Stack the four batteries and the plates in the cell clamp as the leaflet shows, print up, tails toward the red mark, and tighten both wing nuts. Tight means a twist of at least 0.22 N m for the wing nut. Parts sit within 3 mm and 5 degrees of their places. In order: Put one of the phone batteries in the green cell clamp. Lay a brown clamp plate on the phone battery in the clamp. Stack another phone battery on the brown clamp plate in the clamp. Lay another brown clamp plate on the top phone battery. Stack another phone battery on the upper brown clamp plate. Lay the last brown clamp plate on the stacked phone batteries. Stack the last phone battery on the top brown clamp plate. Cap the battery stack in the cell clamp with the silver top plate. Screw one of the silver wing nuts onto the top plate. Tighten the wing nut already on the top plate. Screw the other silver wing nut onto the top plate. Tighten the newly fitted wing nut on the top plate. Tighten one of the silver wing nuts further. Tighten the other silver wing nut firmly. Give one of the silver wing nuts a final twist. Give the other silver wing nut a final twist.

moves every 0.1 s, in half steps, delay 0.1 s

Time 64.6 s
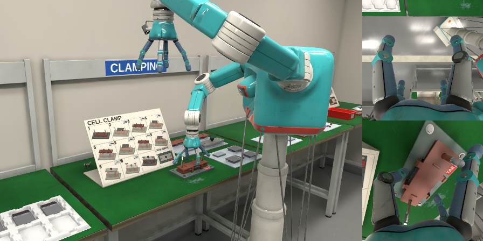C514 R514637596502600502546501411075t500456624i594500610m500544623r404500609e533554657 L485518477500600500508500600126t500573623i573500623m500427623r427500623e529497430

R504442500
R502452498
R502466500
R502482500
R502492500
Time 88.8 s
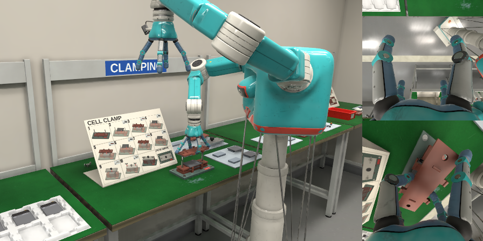C514 R516626596503600504546503411048t500469623i585500617m500530623r410500614e525536656 L485518477500600500508500600126t500573623i573500623m500427623r427500623e529497430

hold
hold
hold
R500496500
R496498500
R496500500
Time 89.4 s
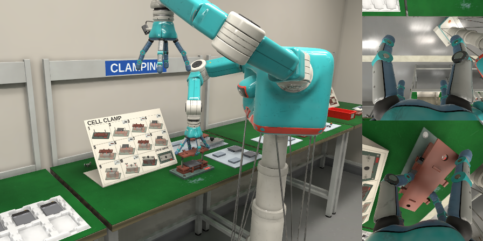C514 R516626596502600504546502411048t500469623i585500617m500530623r410500614e525537656 L485518477500600500508500600126t500573623i573500623m500427623r427500623e529497430

R498502500
R500504500
R502504500
R502502500
R502502500
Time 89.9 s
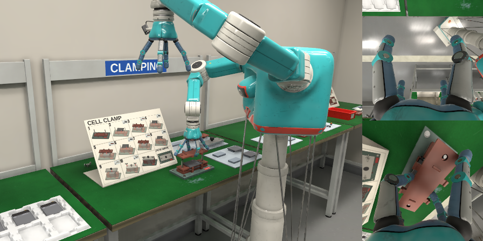C514 R515628596502600504546502411048t500469623i585500617m500530623r410500614e525538655 L485518477500600500508500600126t500573623i573500623m500427623r427500623e529497430

R502504500
R502504500
R500502500
hold
hold
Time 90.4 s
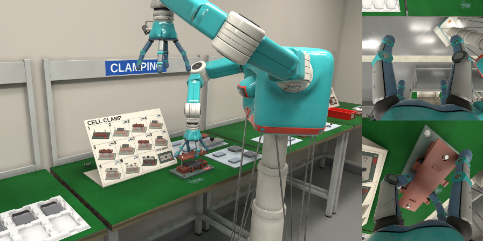C514 R515630596502600504546502411048t500469623i585500617m500530623r410500614e525539655 L485518477500600500508500600126t500573623i573500623m500427623r427500623e529497430

R502496500
hold
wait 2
R502500500
R502504500
R502506500
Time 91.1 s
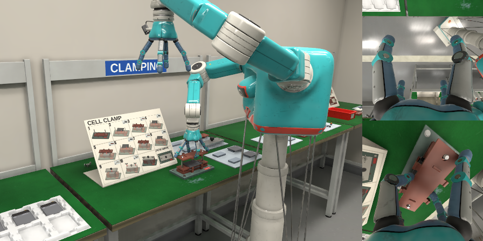C514 R515630596502600504546502411048t500469623i585500617m500530623r410500614e525539655 L485518477500600500508500600126t500573623i573500623m500427623r427500623e529497430

R502506500
R502506500
R502496500m500495499
hold
hold
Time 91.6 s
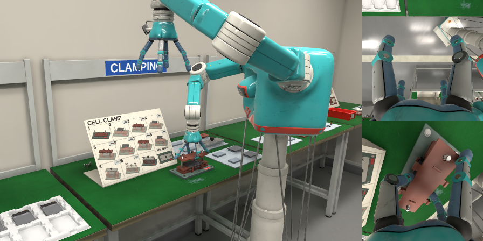C514 R515632596502600504546502411048t500469623i586500617m500530623r410500614e526541654 L485518477500600500508500600126t500573623i573500623m500427623r427500623e529497430

hold
hold
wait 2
R502496500
hold
R504500502
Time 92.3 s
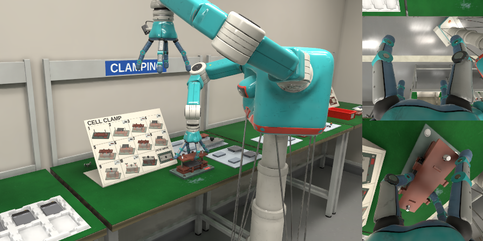C514 R515632596502600504546502411048t500469623i585500617m500530623r410500614e526541654 L485518477500600500508500600126t500573623i573500623m500427623r427500623e529497430

R504504502
R502506500
R502506498
R502506500
R500506500
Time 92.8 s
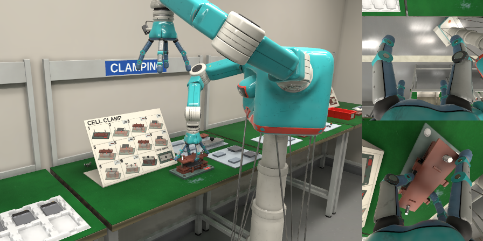C514 R515634596502600504546502411048t500469623i585500617m500530623r410500614e526542654 L485518477500600500508500600126t500573623i573500623m500427623r427500623e529497430

R502506500
R502506500
R502506500
R502506500
R502506500
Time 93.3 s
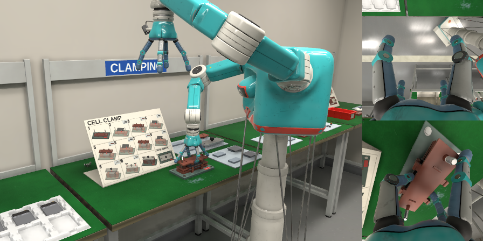C514 R515637596502600504546502411048t500469623i585500617m500531623r410500614e526544653 L485518477500600500508500600126t500573623i573500623m500427623r427500623e529497430

R502506500
hold
hold
hold
R502500498
R502502498
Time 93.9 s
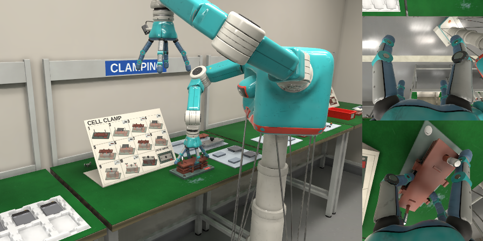C514 R515638596502600504546502411048t500469623i585500617m500530623r410500614e527545653 L485518477500600500508500600126t500573623i573500623m500427623r427500623e529497430

hold
hold
R502496500
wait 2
R502498500
Rt500503499i503500498m500497500
Rt500501500i501500500m500499500
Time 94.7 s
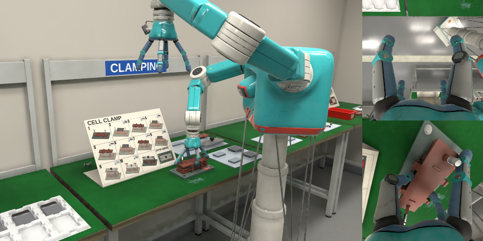C514 R515639596502600504546502411048t500469623i585500617m500530623r410500614e527545653 L485518477500600500508500600126t500573623i573500623m500427623r427500623e529497430

Rt500499500m500501500
Rt500498500m500503500
Rt500497500i499500501m500505500
Rt500494500i501500499m500508501r499500499
Rt500489499i506500496m500516500r496500497
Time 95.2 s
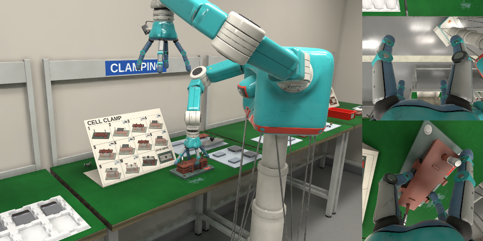C514 R515639596502600504546502411053t500465624i586500617m500532623r410500614e527545653 L485518477500600500508500600126t500573623i573500623m500427623r427500623e529497430

Ri507500494m500513500
Rt500495500i508500494m500507500r494500495
Ri506500495r497500497
Rr497500497
hold
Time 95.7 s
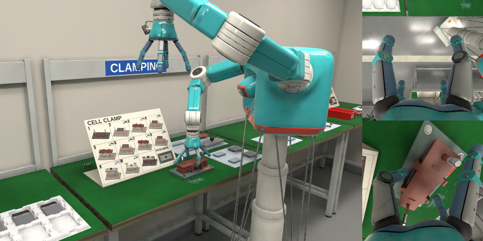C514 R515639596502600504546502411076t500455623i595500610m500545623r406500610e527545653 L485518477500600500508500600126t500573623i573500623m500427623r427500623e529497430

R500492500i502500498
R500484500
R500474502
R502462502
R502454502i503500497
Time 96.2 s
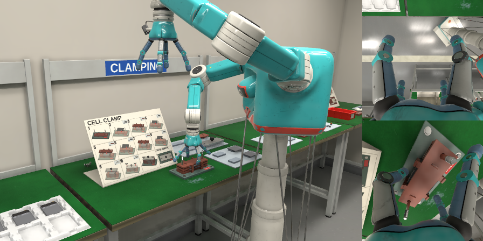C514 R515635596502600504546502411076t500455623i594500610m500545623r404500609e526544653 L485518477500600500508500600126t500573623i573500623m500427623r427500623e529497430

R502452500
R500456500
R500466502
R500478502
R502488500
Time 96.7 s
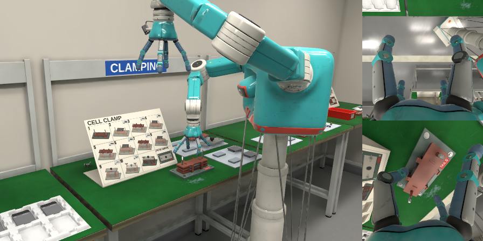C514 R515626596502600504546502411076t500455623i594500610m500545623r404500609e526537656 L485518477500600500508500600126t500573623i573500623m500427623r427500623e529497430

hold
hold
hold
R514496515
R529496531
R547496547
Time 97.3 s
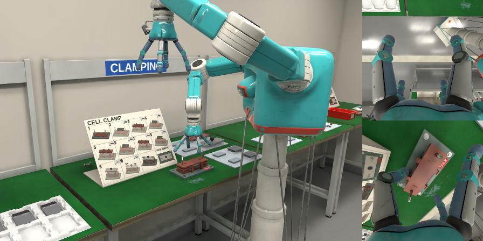C514 R516624597502600504546502411076t500455623i594500610m500545623r404500609e526536658 L485518477500600500508500600126t500573623i573500623m500427623r427500623e529497430

R561494560
R565494565
R567494565
R565496565
R565496565
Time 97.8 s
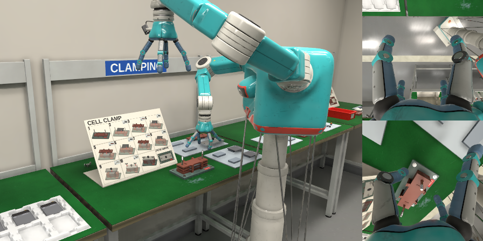C514 R532624613502600504546502411076t500455623i594500610m500545623r404500609e536533673 L485518477500600500508500600126t500573623i573500623m500427623r427500623e529497430

R565496565e556480554
R566498567
R566502569
R568504571498500500500 L502498500
R568502573
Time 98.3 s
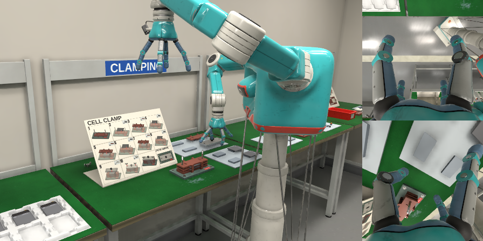C514 R550624632502600504546502411076t500455623i594500610m500545623r404500609e553529689 L485518477500600500508500600126t500573623i573500623m500427623r427500623e529497430

R569502577498500502500t500499500
R569506577
R568510575498500500500
R564512570498500500500
R557516562498500502500
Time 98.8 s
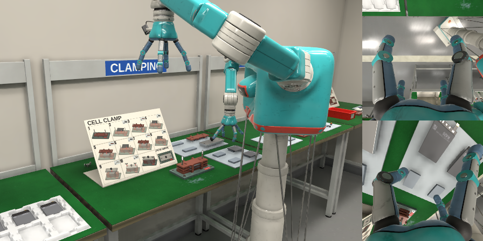C514 R568627652501600501546501411077t500455623i594500610m500545623r404500609e579519699 L485518477500600500508500600126t500573623i573500623m500427623r427500623e529497430

R546526551
R536534540498500500500
R525542526
R514544515
R505528506
